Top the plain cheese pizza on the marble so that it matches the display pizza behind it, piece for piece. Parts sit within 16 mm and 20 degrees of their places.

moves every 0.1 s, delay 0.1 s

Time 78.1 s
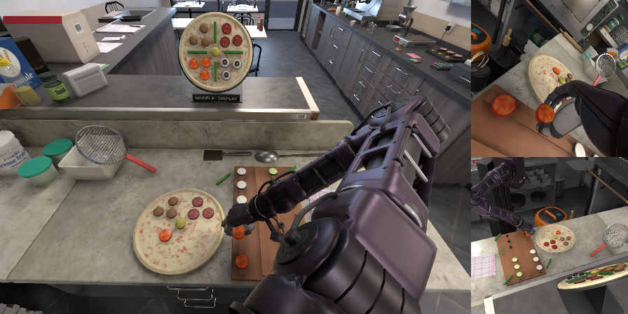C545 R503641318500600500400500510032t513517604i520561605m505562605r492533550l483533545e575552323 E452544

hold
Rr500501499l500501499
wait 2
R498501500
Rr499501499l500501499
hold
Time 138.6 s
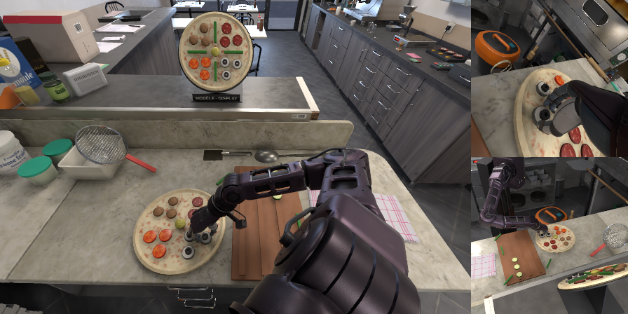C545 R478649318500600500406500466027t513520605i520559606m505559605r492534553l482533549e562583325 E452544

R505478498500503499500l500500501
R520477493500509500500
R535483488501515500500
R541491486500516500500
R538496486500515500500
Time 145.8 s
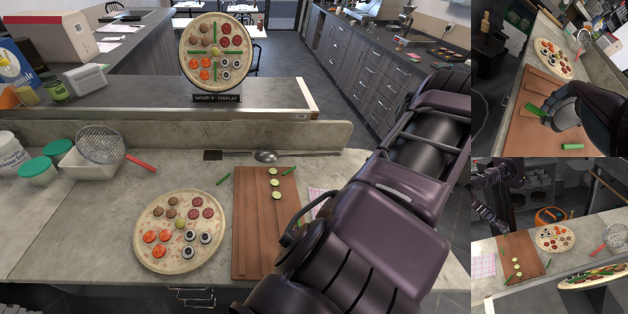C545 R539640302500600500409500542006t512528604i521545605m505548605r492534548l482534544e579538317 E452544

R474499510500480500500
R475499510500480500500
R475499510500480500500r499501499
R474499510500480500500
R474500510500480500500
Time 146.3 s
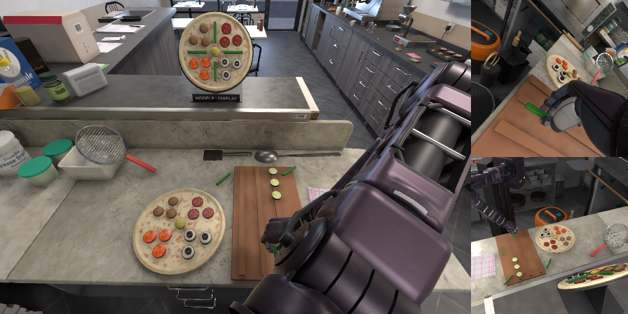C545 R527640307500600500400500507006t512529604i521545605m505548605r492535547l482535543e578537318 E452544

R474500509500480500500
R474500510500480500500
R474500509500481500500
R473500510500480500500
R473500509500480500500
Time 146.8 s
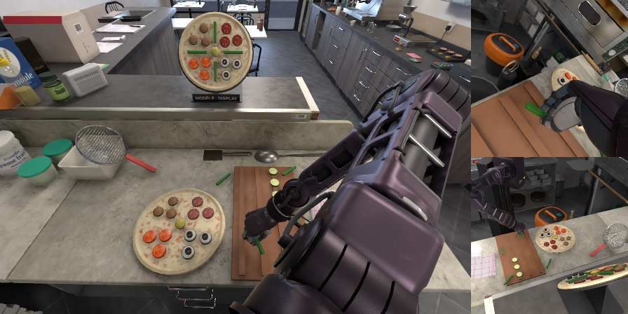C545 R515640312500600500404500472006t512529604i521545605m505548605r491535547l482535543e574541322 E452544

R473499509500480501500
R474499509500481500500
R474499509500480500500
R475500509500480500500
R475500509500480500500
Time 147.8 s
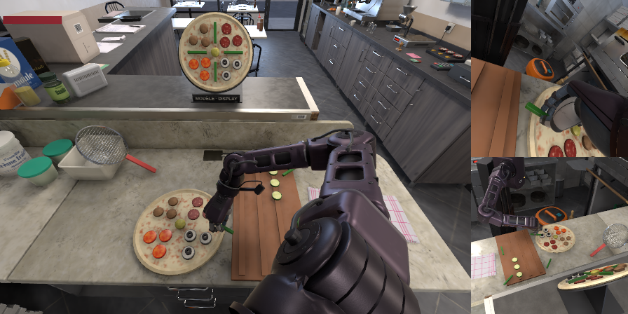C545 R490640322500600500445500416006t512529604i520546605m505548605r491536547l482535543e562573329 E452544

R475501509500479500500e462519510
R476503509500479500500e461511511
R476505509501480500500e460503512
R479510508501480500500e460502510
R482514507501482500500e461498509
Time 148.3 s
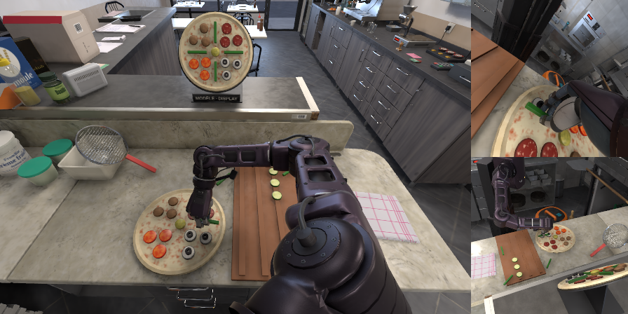C545 R478642328500600500479500402006t513529604i520546605m505548605r491536547l482535543e543582334 E452544

R489518503500488500500e474497505
R496518501e485498503
R500515499e494500501
R501510499e497501500
R500506498e498500500
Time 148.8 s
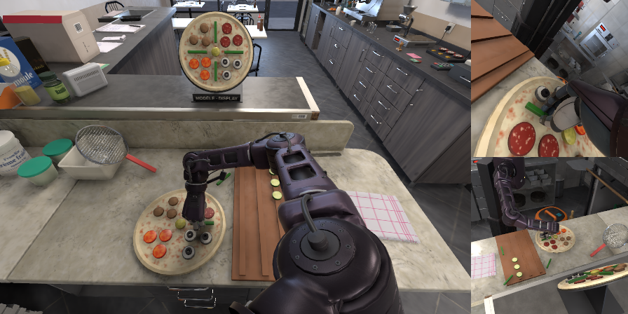C545 R474650329500600500493500400006t513529604i520546605m505548605r491536547l482535543e531581336 E452544

R500502498
hold
hold
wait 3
R501499498
hold
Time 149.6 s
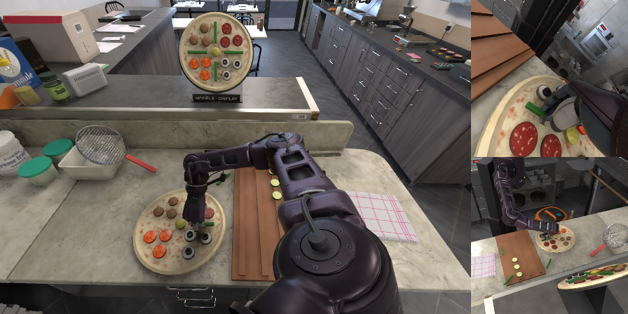C545 R474651329500600500493500400006t513529604i520546605m505548605r491536547l482535543e530581336 E452544

hold
hold
Rt501506498i499496498m500498499
Rt499500500i500499500m500499500
Rt500498500i500502500m500502500
Rt500496500i500504500m500505500
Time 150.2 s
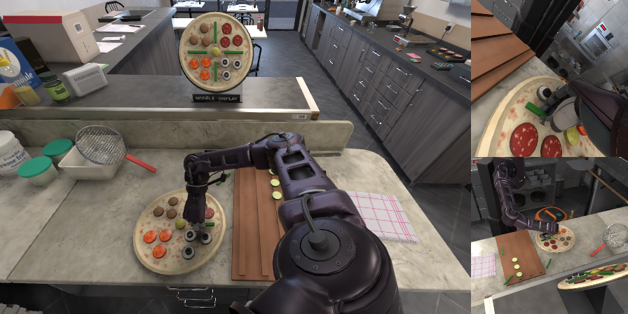C545 R474651329500600500493500400007t512528604i520546605m506548605r491536547l482535543e531581336 E452544

Rt501495500i500509500m500507500r500500501l500500501
Ri500508500m500505500r500497503l501498502
Rt500499500i500505500r500498505l500498504
Rt500501500r500499503l500499503
R500494499r500500502l500500502
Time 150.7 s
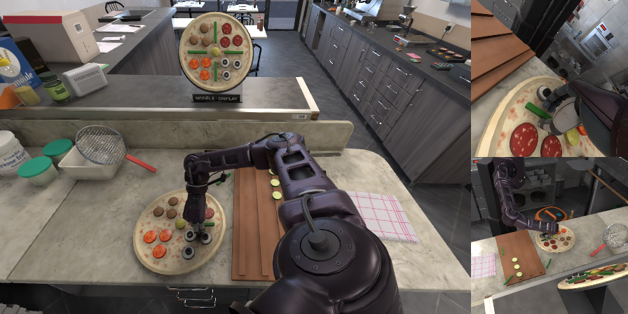C545 R474651329500600500493500400020t513522605i520555605m506554605r492534550l482533545e531581336 E452544

R501482499500501500500r500500502l500501503
R507475499500506500500
R518475499500512500500l500500501
R528482499500517500500r500500502l500500501
R534489498500519499500
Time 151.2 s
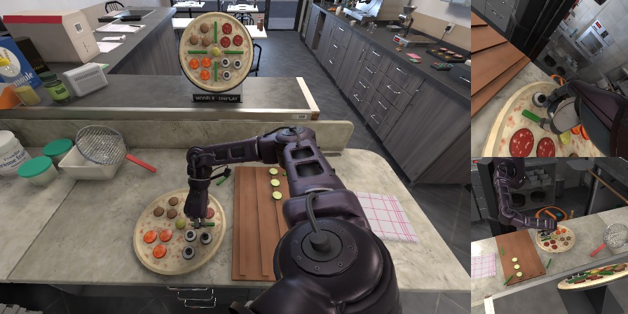C545 R478643329500600500485500401018t513524605i520555605m506554605r492534553l482534549e538576337 E452544

R537494498500520499500r500500502
R536498499500519500500
R536499499500519500500
R536500499500519500500l501499501
R536500499500519500500
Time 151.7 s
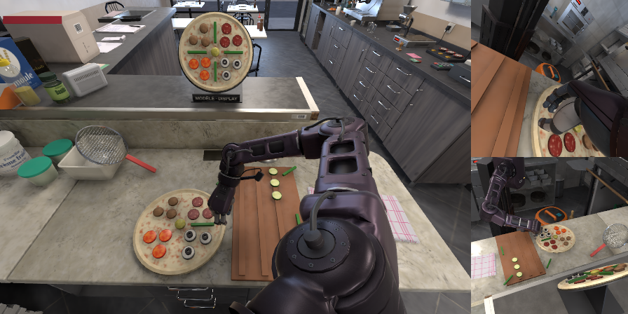C545 R495640329500600500452501412018t513524605i520555605m506554605r492534555l482534549e559567332 E452544

R536500499500519500500
R536500499500518500500
R537500499499519500500
R536499499499519500500
R535499499500519500500
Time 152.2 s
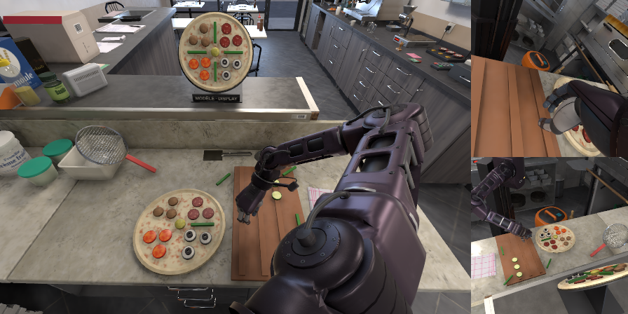C545 R514640329500600500426500433018t513524605i520555605m506554605r492534555l482533550e574554323 E452544

R536500500500519500500e519481480
R536501500500519500500
R535501499500519500500
R536501499500519500500
R536501499500519500500
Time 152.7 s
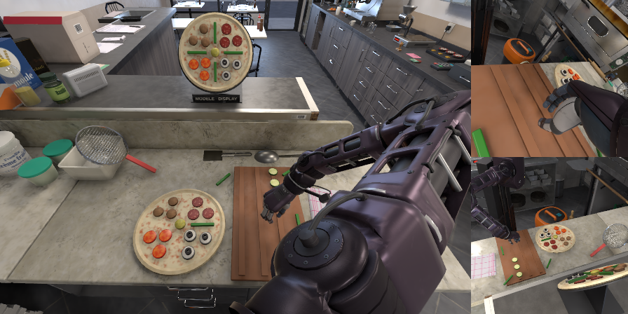C545 R533641330500600500408500461018t513524605i520555605m506554605r492534555l482533550e583545314 E452544

R535503500500518500500
R532504499500518499500
R528504500500519499500
R518503499500515500500
R507501499500508500500
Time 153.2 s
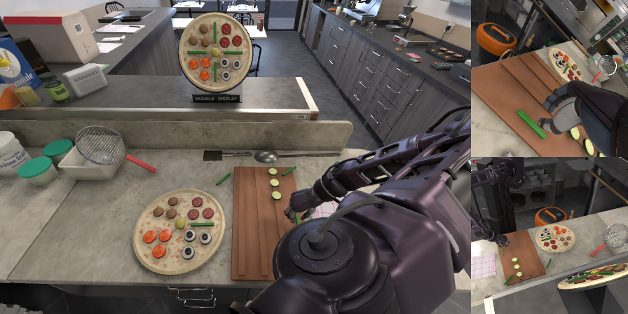C545 R550642330500600500400500494018t513524605i520555605m506554605r492534555l482533550e590542304 E452544

R500500500
hold
hold
hold
hold
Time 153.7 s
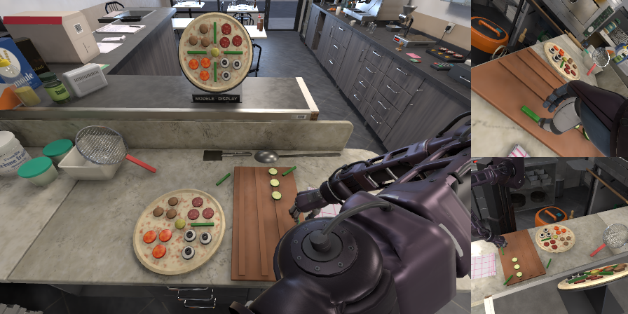C545 R552643330500600500400500501018t513524605i520555605m506554605r492534555l482533550e591542302 E452544

R498499500
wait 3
R498508500t500496500i500504500m500504500
R498515500
R498517501
R499514501
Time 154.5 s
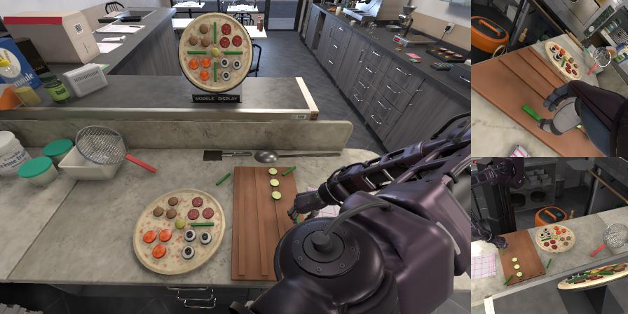C545 R552646330500600499400500501023t513521605i520557605m506557605r492534555l482533550e590544303 E452544

R499510500e501510500
R499507499e502509498
R499504499501501500500e501505499
hold
hold
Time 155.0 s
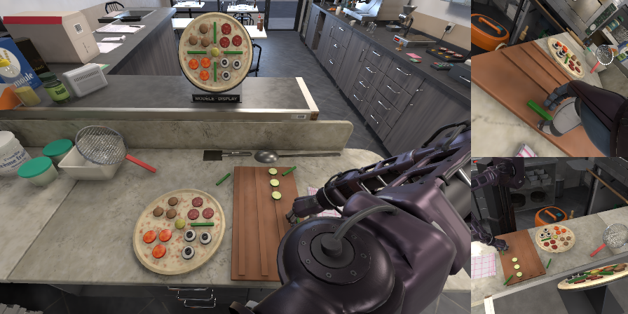C545 R552651330500600500400500501026t513520605i520559605m506558605r492534555l482533550e590549304 E452544

hold
Rt500506500i500495500m500495500
hold
Ri500494500m500495500
Rt500505500i500494500m500495500
Rt500504500i500494500m500495500
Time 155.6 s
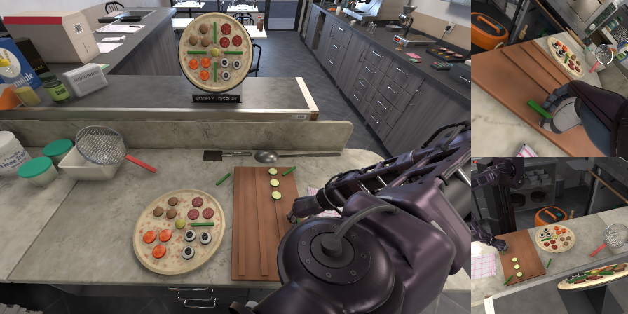C545 R552651330500600500400500502016t513525605i520554606m506554605r492534555l482533550e590549304 E452544

Rt500504500i500494500m500495500
Rt500505500i500494500m500495500
Rt500500499i500496500m500495500
R498495500t500504499i499497499m500499499
R498486500t501509497i499496498m499498498r500500499l500500499
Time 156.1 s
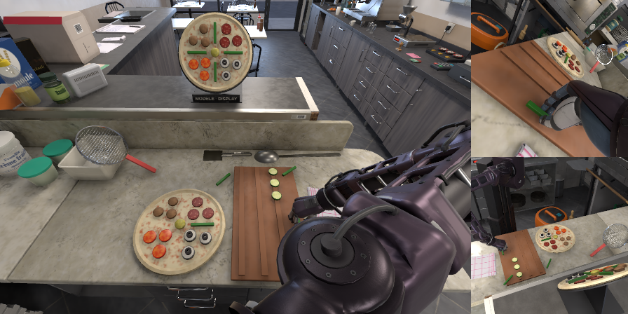C545 R552651330500600500400500502007t513528605i520547606m506548606r492534555l482533550e590549304 E452544

R496480499t501515495i499495497m499497497r500500497l500500498
R491479498m499495498l501500498
R489485498i499494498m500494498l501500498
R492492499i498493498r500500498l501500498
Rr500500498
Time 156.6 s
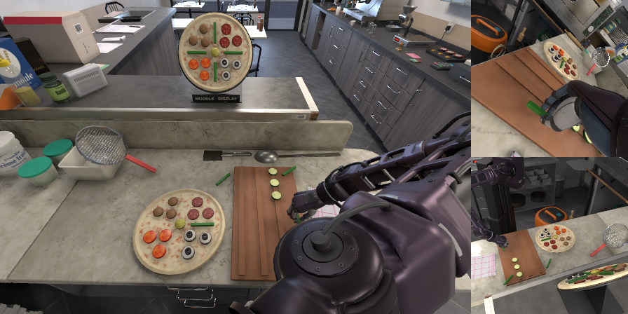C545 R550643330500600500400500502006t512530604i520547605m505549605r492534553l483533548e591542302 E452544

R499500500r500500498l500500498
hold
R497499499t502511496r500500498l500500498
R486498497
R473496495499501500500
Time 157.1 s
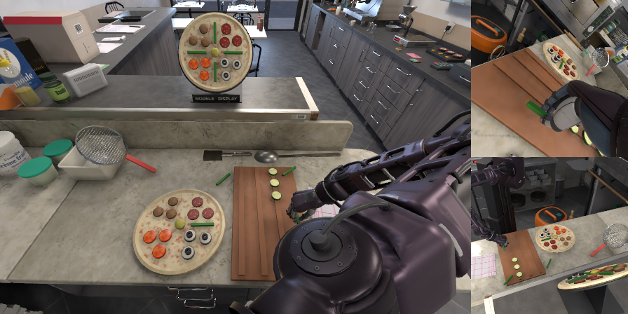C545 R549642329500600500400500502006t512530604i520547606m506548606r492533550l482533546e590542302 E452544

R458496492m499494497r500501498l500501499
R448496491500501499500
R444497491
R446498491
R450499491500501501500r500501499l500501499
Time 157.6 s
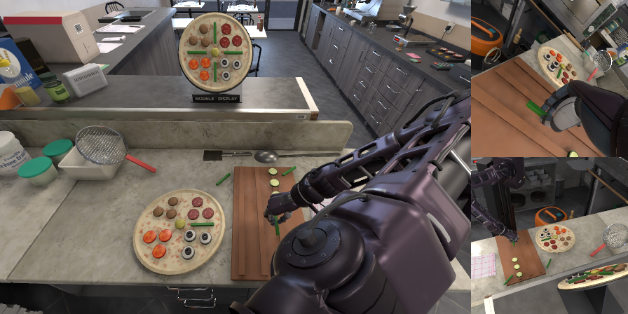C545 R529641326501600500400501503006t513529604i520547606m505548605r492534548l482534544e584541312 E452544

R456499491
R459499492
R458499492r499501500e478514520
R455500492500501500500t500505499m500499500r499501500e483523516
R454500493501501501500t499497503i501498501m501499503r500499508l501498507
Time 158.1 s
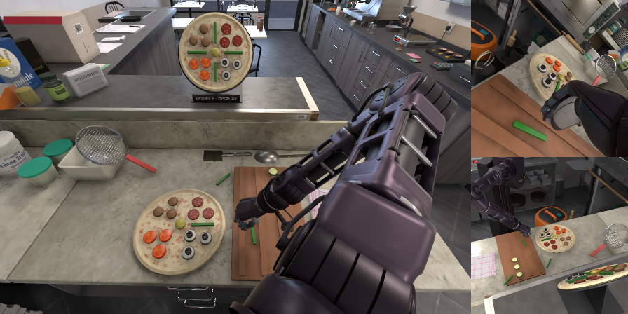C545 R507640322500600500400500504000t513536602i519544605m505543603r492535547l482535543e571544325 E452544

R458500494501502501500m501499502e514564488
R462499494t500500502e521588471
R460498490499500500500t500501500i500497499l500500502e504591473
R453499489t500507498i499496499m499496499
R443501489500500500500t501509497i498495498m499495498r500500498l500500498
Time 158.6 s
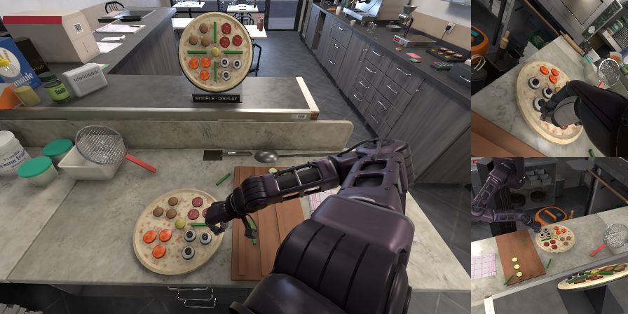C545 R487640318500600500400500507000t513534605i520542606m506543605r492534555l482533550e573577320 E452544

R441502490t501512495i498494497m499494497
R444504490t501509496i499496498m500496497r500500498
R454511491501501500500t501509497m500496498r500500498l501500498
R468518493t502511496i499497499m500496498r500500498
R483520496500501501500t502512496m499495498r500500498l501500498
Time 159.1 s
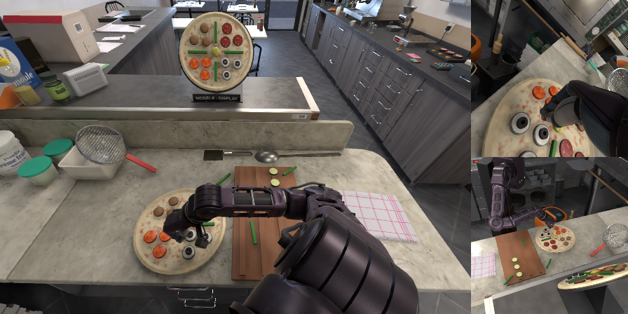C545 R460642313501600500400501507000t512535604i520539604m505541605r492534553l482533548e550606316 E452544

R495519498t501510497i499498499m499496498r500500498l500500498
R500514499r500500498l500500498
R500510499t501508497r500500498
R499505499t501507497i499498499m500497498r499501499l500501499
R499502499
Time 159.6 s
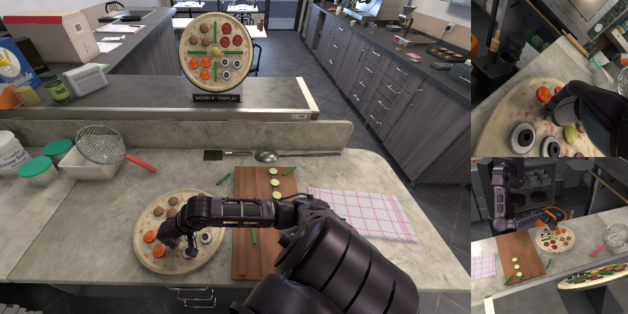C545 R456651312500600499400500508000t512536604i520540605m505541605r492534550l483533545e545611313 E452544

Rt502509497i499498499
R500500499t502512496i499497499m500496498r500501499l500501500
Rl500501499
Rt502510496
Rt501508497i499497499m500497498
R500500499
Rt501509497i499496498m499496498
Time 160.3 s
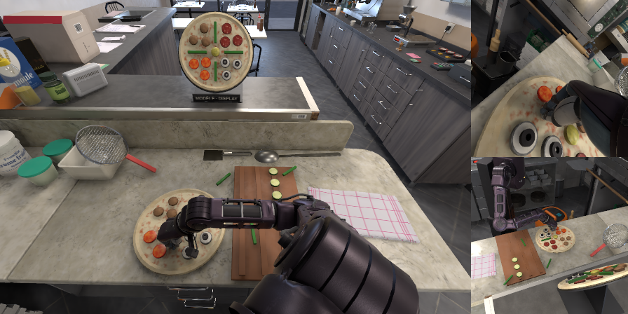C545 R456651312500600500400500508000t513536604i520541605m506541605r492535548l482535544e546611312 E452544

hold
Rt501510496i498495498
Rt501511496m500495497r500501499
hold
R500492499t501507497i499496498m500497498r500501500
R501480499t501498499i501506501m500505500r500499503l501499503
R513473501500499500500t500488500i501511500m500513500r500497505l500499503
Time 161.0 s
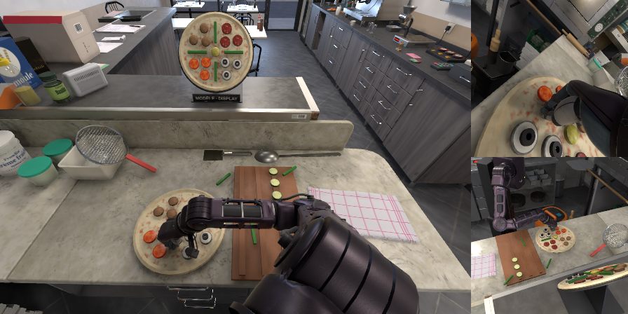C545 R456650312500600499400500508000t513537604i519542605m505541605r492536548l482535543e546610313 E452544

R531474505500497500500t500486501i501511500m500514501r500499504l500498505
R547483508500496499500i500510499r500500502l500499504
R554492509500496500500r500500502
R556497510500496500500t500497500
R555499510500495500500r500500502l500500501
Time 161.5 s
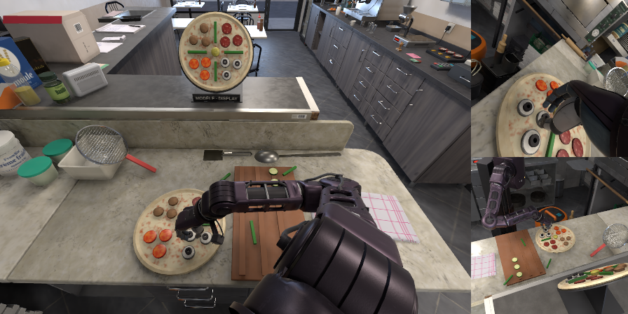C545 R473640315500600500400500503019t513524605i520555605m505555606r492535553l482533549e563594318 E452544

R552500510501496499500r500500502
R547501509501496500500
R545502506499495500500
R546502506498494499500
R543503506499496499500
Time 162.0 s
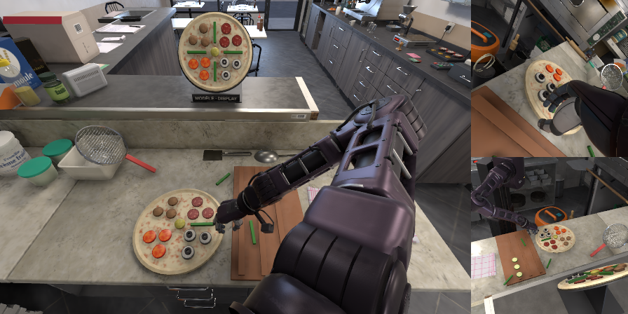C545 R499641320499600501400499496021t513522604i520556605m505556606r492534555l482533550e569551327 E452544

R536504504500496499500
R525504502500497499500
R512503501500498499500
R502501500
hold
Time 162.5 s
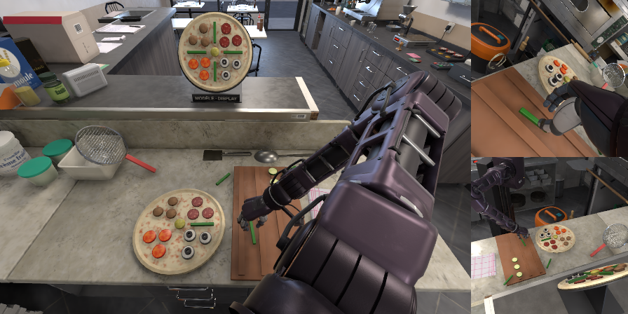C545 R514642323500600500401500489021t513522604i520556605m505556606r492534555l482533550e572543324 E452544

hold
R499508499
R499515499
R499517500
R499514500
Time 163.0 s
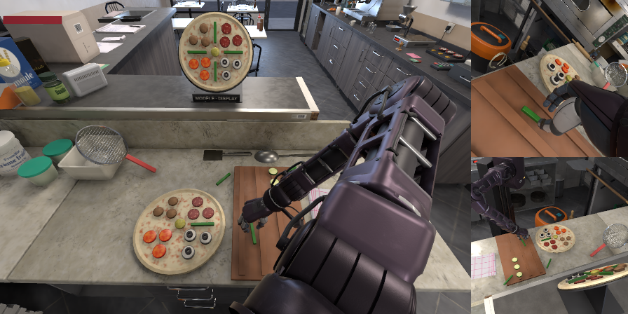C545 R514645323500600500401500489021t513522604i520556605m505556606r492534555l482533550e572545325 E452544

R499511499
R499508499
R499504500
R499502500
hold
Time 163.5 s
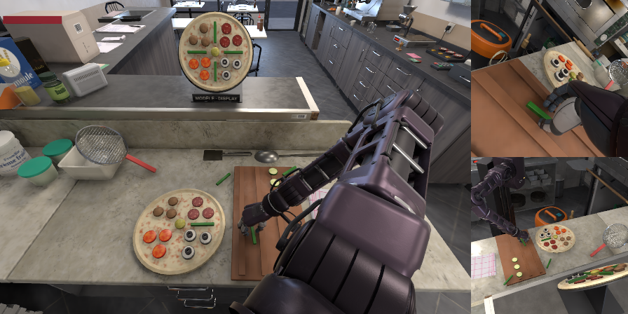C545 R514650323500600500401500489020t513523604i520556605m505556606r492534555l482533550e572551325 E452544

hold
Rt500503501i500496501m501495500
hold
R499499499t500504500i500495500m500494499
R499490499t500506500i500493500m500494500
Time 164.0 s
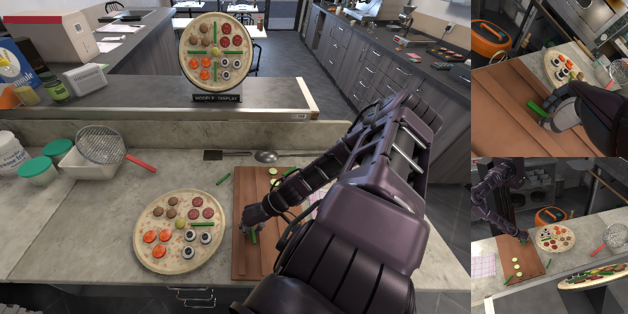C545 R514651323500600500401500489014t513526605i520553606m506551606r492534555l482533550e572551325 E452544

R498481499t500506500i500493500m500495500
R493478498i500494500m500495500
R489482497t500506500i499493500m500494500
R491489497m500497500
Rt500506498i499496499m500497499
